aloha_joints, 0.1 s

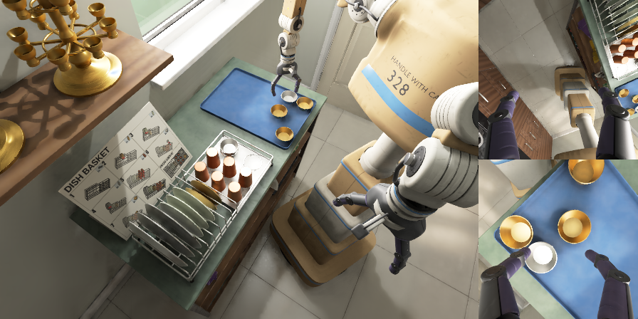R joints 5 95 -91 103 1 5 108, 55 -509 943, 7 23 -97, 95 -30 -1, 89, tips 0 -53 146, 0 53 147. L joints 130 6 -121 70 -82 45 -124, 440 172 1338, 0 0 -100, 0 -100 0, 126, tips 0 75 146, 0 -74 147. Torso joints 733. Base. Camera 728 179 1848, -28 -45 -85, -86 52 1
[2.267, 0.110, -2.106, 1.229, -1.431, 0.792, -2.159, 1.00, 0.000, 0.075, 0.146, 0.000, -0.074, 0.147, 0.082, 1.651, -1.594, 1.801, 0.013, 0.080, 1.885, 0.71, 0.000, -0.053, 0.146, 0.000, 0.053, 0.147, 0.733, 0.000, 0.000, 0.000]

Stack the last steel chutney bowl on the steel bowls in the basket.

[2.267, 0.109, -2.107, 1.228, -1.431, 0.792, -2.160, 1.00, 0.000, 0.075, 0.146, 0.000, -0.074, 0.147, 0.007, 1.628, -1.685, 1.736, 0.172, 0.125, 1.849, 0.71, 0.000, -0.053, 0.146, 0.000, 0.052, 0.147, 0.733, 0.000, 0.000, 0.000]
